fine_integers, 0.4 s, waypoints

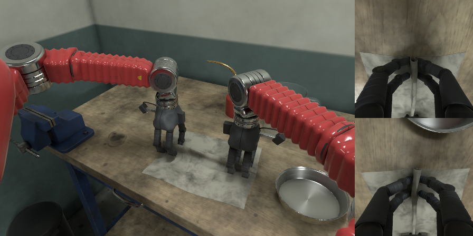R 589 -101 15, 1 0 -100, -99 -13 -1, 9, tips 18 -9 146, 18 16 146, -18 17 146, -18 -15 146. L 563 109 15, 1 0 -100, 99 12 1, 12, tips 18 11 146, 18 -17 146, -18 -15 146, -18 14 147. Camera 101 -254 508, 68 49 -55, 55 -83 -6
58907,-10129,1484,-23531,20746,-103,922,1842,-890,14628,1842,1632,14605,-1842,1715,14591,-1842,-1500,14620,56330,10896,1518,20782,23489,56,1157,1842,1083,14641,1842,-1674,14598,-1842,-1509,14637,-1842,1444,14652

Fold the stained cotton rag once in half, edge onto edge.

58907,-10161,1295,-23552,20766,-94,0,1842,-242,14732,1842,1015,14704,-1842,1264,14688,-1842,-864,14716,56311,10929,1278,20801,23514,37,87,1842,388,14632,1842,-1274,14598,-1842,-987,14635,-1842,659,14648
